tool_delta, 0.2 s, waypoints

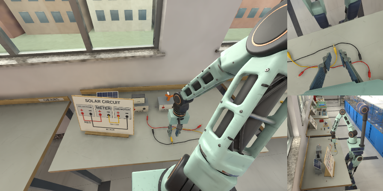R 182 644 319, 1 99 -12, -100 0 -6, 33. Base. Camera 728, 0 71 71, 100 0 0

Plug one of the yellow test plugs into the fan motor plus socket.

R496501531500500500498 B500500500
